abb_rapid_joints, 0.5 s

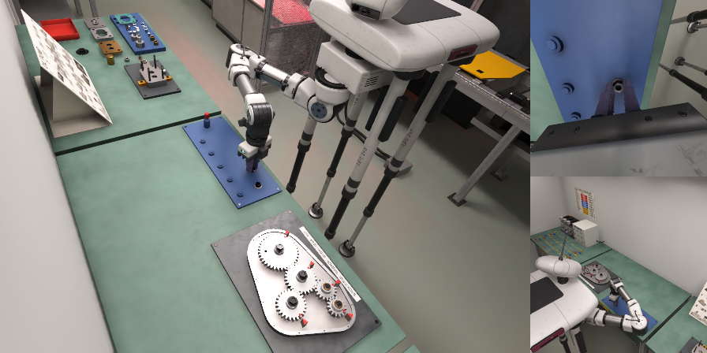R joints 67 94 -81 142 -80 93 -30, 534 20 16, 0 -1 -100, -96 -26 0, 17. Torso joints 574. Base. Camera 1021 680 832, -45 -53 -72, -84 53 13
MoveAbsJ [67.2,94.5,-80.7,142.2,-79.9,92.7,-29.7], vmax, fine, tool0;
g_MoveTo 16.7;
Set_torso [573.5];
Set_base [0.0,0.0,0.0];

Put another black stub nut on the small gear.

MoveAbsJ [65.0,96.3,-76.6,140.9,-75.7,94.1,-30.2], vmax, fine, tool0;
g_MoveTo 0.3;
Set_base [0.1,0.0,0.0];
